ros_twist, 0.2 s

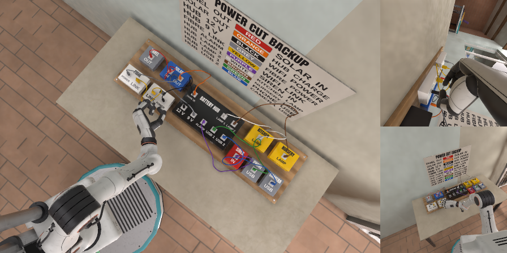R 605 315 85, 83 40 -39, -42 91 4, 4, tips 24 49 155, 25 85 157, 9 62 105, -14 57 94, -30 55 85. Base. Camera 592 -3 1277, 7 13 -99, 86 -51 0

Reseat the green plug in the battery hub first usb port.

twist: {linear: {x: -0.004, y: -0.003, z: 0.004}, angular: {x: 0.00, y: 0.00, z: 0.00}}
gripper: {position: 0.005}
thumb: {thumb_x: 0.000, thumb_y: -0.011, thumb_z: 0.002}
index: {index_x: -0.002, index_y: 0.010, index_z: 0.002}
middle: {middle_x: 0.000, middle_y: 0.000, middle_z: 0.000}
ring: {ring_x: 0.000, ring_y: 0.000, ring_z: 0.000}
little: {little_x: 0.000, little_y: 0.000, little_z: 0.000}
cmd_vel: {linear: {x: 0.000, y: 0.000}, angular: {z: 0.00}}
